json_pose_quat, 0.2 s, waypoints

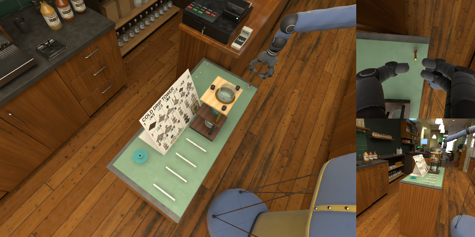R 559 -679 1006, 0 0 -100, -100 0 0, 26, tips 0 -26 158, 15 23 160, -15 23 160. Base. Camera 583 354 1910, 21 -43 -88, -83 -56 8
{"arm": {"position": [0.559, -0.679, 1.006], "rotation": [0.001, 0.709, -0.706, -0.002], "gripper": 0.026, "thumb": [0.000, -0.026, 0.158], "index": [0.015, 0.023, 0.160], "middle": [-0.015, 0.023, 0.160]}, "base": [0.000, 0.000, 0.000]}

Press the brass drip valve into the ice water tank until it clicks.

{"arm": {"position": [0.559, -0.678, 1.003], "rotation": [-0.001, 0.708, -0.706, 0.000], "gripper": 0.022, "thumb": [0.000, -0.023, 0.157], "index": [0.015, 0.020, 0.159], "middle": [-0.015, 0.020, 0.159]}}
